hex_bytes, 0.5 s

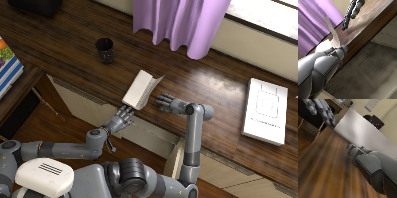R 183 1140 475, -14 98 12, -79 -18 59, 28, tips 58 103 74, 33 142 97, 6 153 102, -22 144 97. L -85 1160 395, 11 97 22, -57 24 -79, 29, tips 58 -103 74, 33 -143 96, 6 -155 99, -22 -144 97. Camera 1883, 5 90 43, 100 -5 0

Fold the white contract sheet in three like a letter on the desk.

8007FF800800800800B5480080080080080080080080080080080080079975B7BD7F685D7DCB46800800800800800800800800800800800800
